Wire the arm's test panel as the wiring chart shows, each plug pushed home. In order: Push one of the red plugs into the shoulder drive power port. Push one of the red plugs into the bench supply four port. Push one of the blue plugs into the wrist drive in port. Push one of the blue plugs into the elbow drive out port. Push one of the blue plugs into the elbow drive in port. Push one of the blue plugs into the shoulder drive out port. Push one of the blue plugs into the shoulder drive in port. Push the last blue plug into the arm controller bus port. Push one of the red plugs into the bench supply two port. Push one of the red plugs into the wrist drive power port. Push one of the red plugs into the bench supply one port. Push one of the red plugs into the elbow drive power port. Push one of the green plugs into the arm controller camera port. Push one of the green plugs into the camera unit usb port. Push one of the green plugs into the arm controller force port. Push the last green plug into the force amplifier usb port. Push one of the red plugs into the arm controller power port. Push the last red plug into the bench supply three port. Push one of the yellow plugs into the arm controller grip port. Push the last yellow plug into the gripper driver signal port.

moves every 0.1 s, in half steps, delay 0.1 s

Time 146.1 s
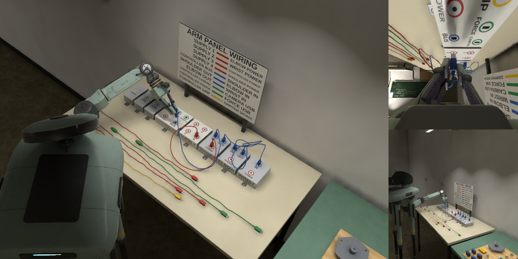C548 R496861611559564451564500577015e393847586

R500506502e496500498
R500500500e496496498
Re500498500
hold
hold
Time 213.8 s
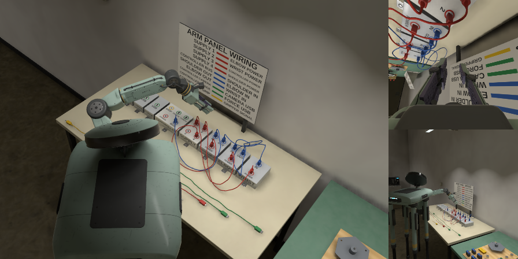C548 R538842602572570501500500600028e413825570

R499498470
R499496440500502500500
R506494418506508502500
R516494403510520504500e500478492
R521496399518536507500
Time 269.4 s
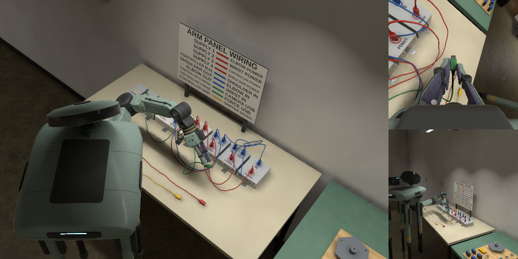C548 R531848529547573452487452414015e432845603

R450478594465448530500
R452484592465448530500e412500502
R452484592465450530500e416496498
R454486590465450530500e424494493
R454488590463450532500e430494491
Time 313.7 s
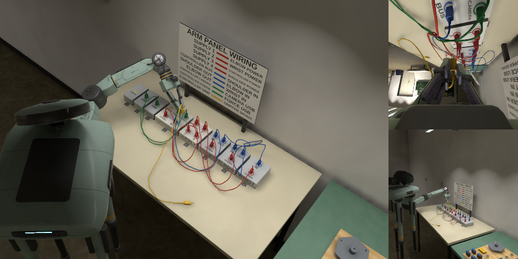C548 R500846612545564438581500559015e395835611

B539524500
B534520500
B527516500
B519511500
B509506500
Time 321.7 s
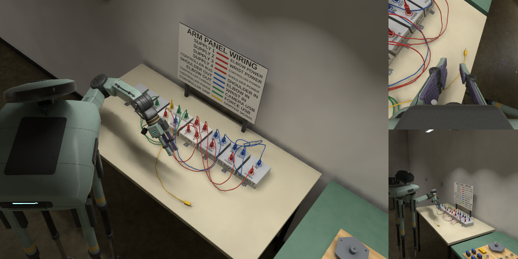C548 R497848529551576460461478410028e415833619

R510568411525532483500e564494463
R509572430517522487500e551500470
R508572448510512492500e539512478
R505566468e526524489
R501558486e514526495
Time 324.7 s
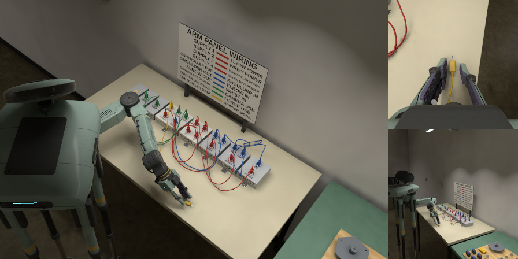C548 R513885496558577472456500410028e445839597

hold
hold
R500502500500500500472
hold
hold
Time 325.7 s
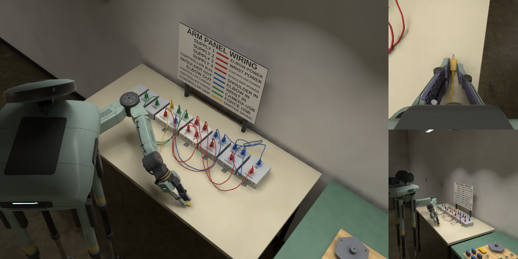C548 R513886496558576472456500410015e445839597

R498472504
R497442512
R491420530
R486414551498500502500e457460534
R481414575494498504500
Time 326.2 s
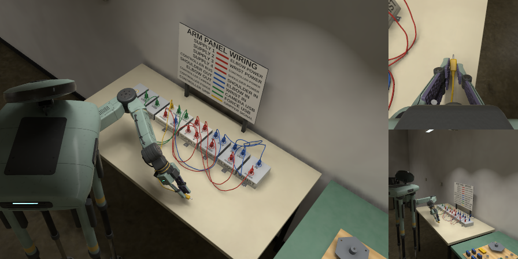C548 R511870502558577471456499410015e439832602

R474424589488492507500
R471434603478482511500
R467444610471472517500e413518562
R465452614463464524500e408520556
R463456616461458526500
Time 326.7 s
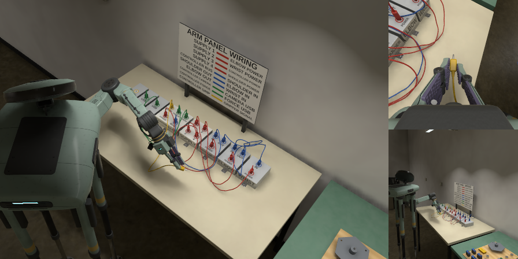C548 R502853529554577466476475406015e417835618

R461464618457454528500
R459468620455452530500
R459474616455450532500e413526528
R461478610457450532500e419514520
R461480608457450532500e421514516
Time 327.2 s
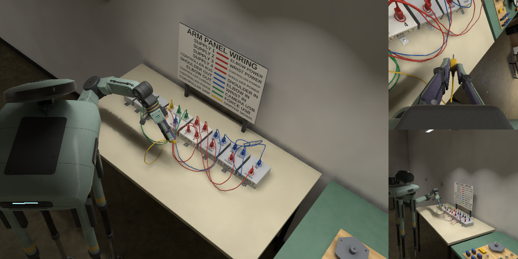C548 R491845560551575458527440425015e393842627

R461484608457450532500e424514511
R461488604459452532500
R459488602461452532500
R459490602461452530500
R458492600463452528500e440502499
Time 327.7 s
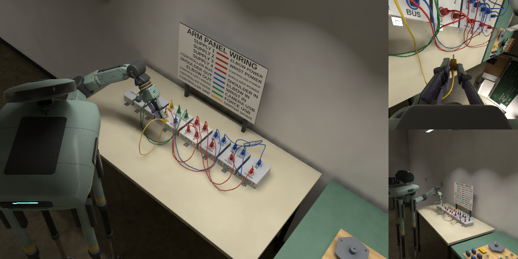C548 R480841588550572452570434473015e375846629

R457494602463452528500e438496495
R454496600463454528500e440492493
R452498600465456526500
R451498606465454526500
R447504609463456526500
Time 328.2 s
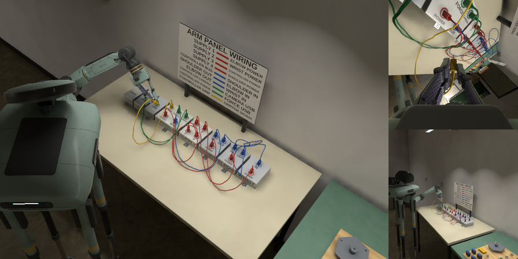C548 R467840616554568451584454528015e360845627

R445508611463458526500e464490492
R445512613467458524500
R443516611469460523500
R443524607473464521500
R445530605477470519500
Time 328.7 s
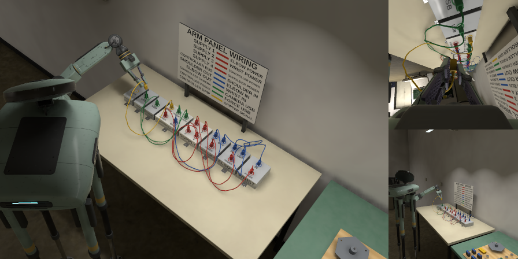C548 R452843647558564450572488568015e353843626

R450538590483478515500e500496498
R455548578488484511500
R467554560
R478558541500498502500
R489552521
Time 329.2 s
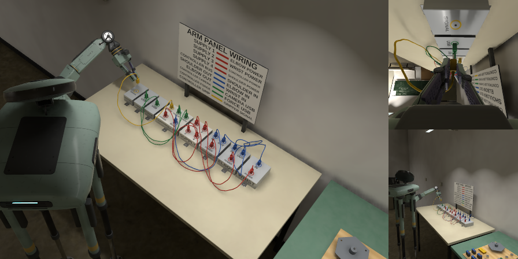C548 R441856666560564451563500577015e354846626

R494542510
R498524504
hold
hold
hold
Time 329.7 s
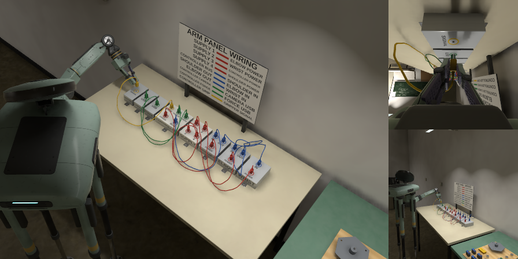C548 R440862667559564451563500577015e354849626

R494514504
R488528511
R490530508
R496524504
R500518500
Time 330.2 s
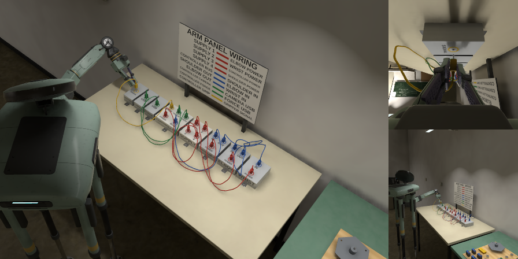C548 R438868669559564451563500577015e353852626

R500514500e496504498
R500516500e494500498
R498518500
R500524500
R500524500
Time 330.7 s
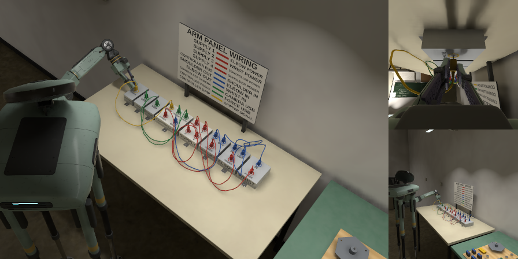C548 R438871669560564451563500577015e352854626

R500526500
R502530500
R502528500
hold
hold
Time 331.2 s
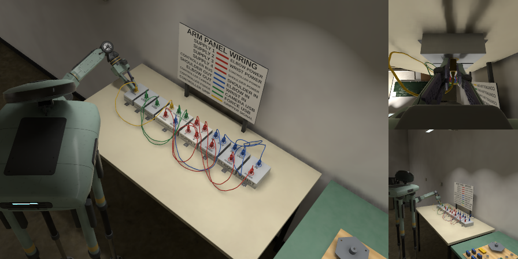C548 R438873669561563451563499578015e352855625

R502508498
R502498498
R502496498
hold
hold
R500500500
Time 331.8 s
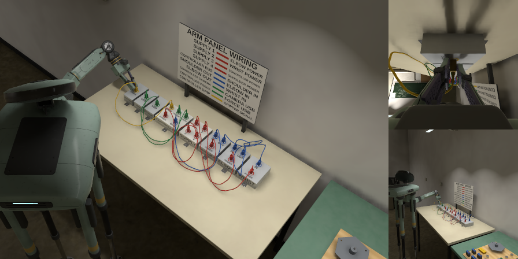C548 R438873669559564452563500578015e352854626

R500504500500500500513
hold
R500504500
hold
R498496500
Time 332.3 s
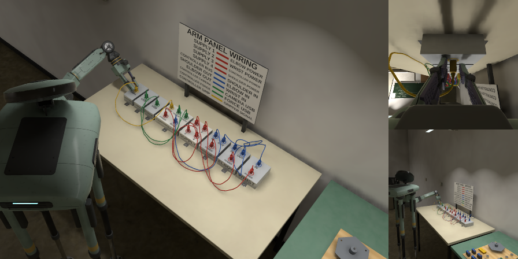C548 R438874669559565452563500577028e352855626

R488470505
R476442511
R462422508
R454416498e484450497
R441408485e465452488
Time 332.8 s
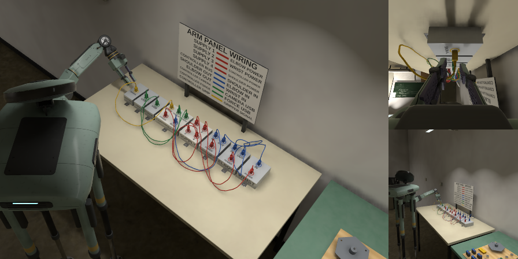C548 R432860670559565452563500578028e350846625

R433410469e453460482
R426418455e441472475
R423420443498502498512e432476467
R425428433e428480461
R427436429498502500523
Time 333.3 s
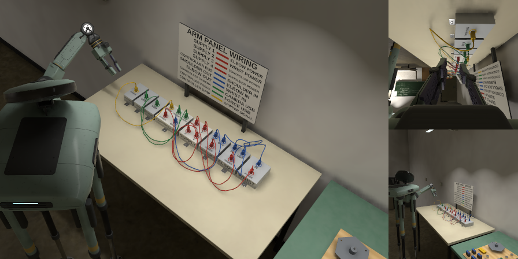C548 R413837659560564452563499578030e334838617

R431448429
R437456433498502500523
R447466440
R458472450500500500518
R466478457
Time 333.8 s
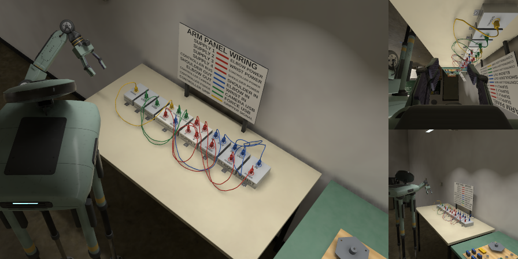C548 R396825641559565452563500578065e319836607

R472484467498502500500
R485494483
hold
R500500500
hold
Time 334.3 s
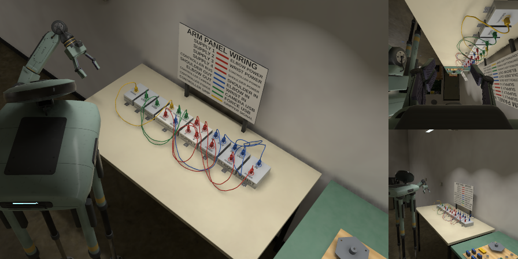C548 R392822636559564451563500577076e316836604

hold
hold
hold
hold
hold
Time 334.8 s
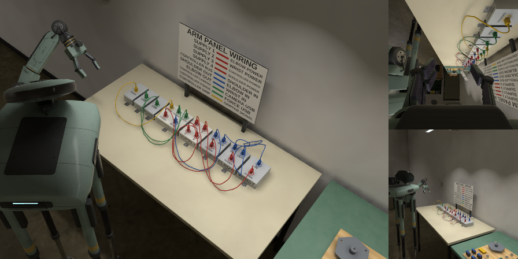C548 R392822636559564451564500577076e316836605

hold
hold
hold
hold
hold
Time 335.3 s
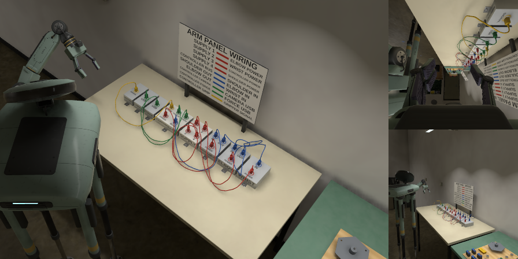C548 R392822636559564451564500577076e316836605

done
